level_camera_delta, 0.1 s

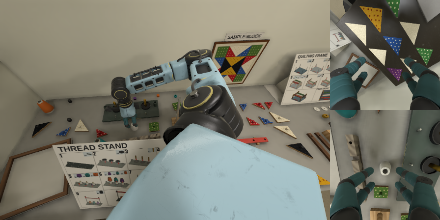R -169 559 365, 0 100 0, -19 0 98, 46, tips 19 -31 131, 19 31 131, -19 31 131, -19 -31 131. L -482 323 -189, 0 100 0, -55 0 -83, 80, tips 18 48 131, 19 -48 131, -19 -49 131, -19 48 131. Base. Head -64 52. Camera 636, 0 79 61, 100 0 0

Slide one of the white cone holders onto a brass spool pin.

R500514500500500500500t500500500i500500500m500500500r500500500 L500500500500500500501t500500500i500500500m500500500r500500500 B500500500
